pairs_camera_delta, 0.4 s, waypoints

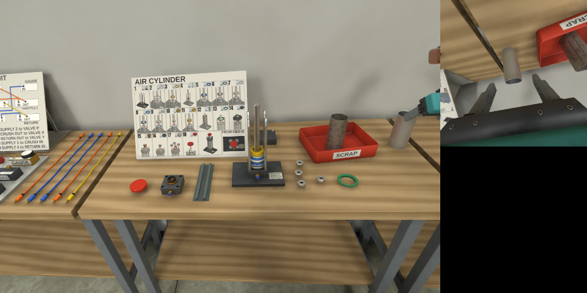R 590 -87 724, 12 21 97, -99 3 11, 77. Base. Camera 539, -9 -83 -56

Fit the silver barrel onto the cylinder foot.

position x=+16 y=+1 z=+86 rotation rx=+0.5 ry=-0.1 rz=+0.2 | base forward=+0 left=+0 turn_left=+0.0
